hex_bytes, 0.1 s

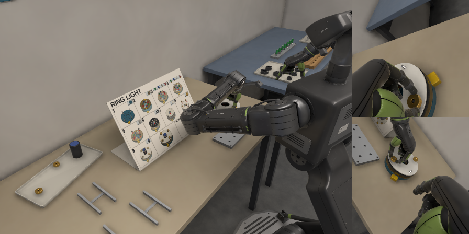R 536 574 1177, -1 100 -1, -98 -1 21, 72, tips 15 -12 123, 15 105 124, 7 44 75, -10 40 67, -21 39 59. L 281 706 1158, 0 100 1, -15 1 -99, 9, tips 11 -30 125, 20 -63 126, 7 -45 73, -10 -40 65, -21 -40 59. Base. Camera 1614, -1 55 83, 100 2 0

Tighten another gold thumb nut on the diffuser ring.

80080080080080080040E800800800800800800800800800800800800800800800800800800800800800FFF7F37EF80780E809805800800800800800800800800800800800800
